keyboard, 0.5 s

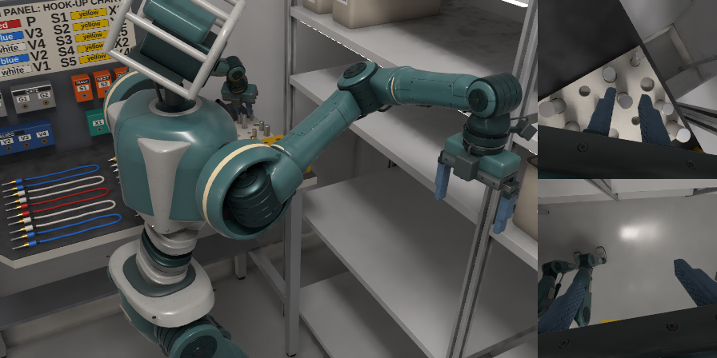R 336 570 795, 0 100 0, 59 0 -81, 110. L -91 859 1775, 12 91 41, 96 0 -28, 29. Base. Camera 936, 0 54 84, 100 1 0

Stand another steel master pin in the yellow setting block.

L> d1 f21 z10
